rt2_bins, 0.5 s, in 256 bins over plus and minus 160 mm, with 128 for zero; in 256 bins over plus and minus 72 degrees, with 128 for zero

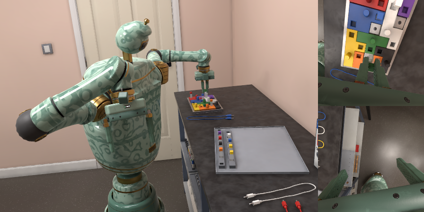R 367 -422 301, 23 -20 -95, -62 -78 1, 110. L 146 652 114, 0 0 -100, 84 54 0, 12. Base. Camera 887 -1104 702, -49 80 -33, 86 49 -9

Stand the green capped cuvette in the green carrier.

0 128 128 128 128 128 128 0 126 129 123 128 128 129 254 128 128 128
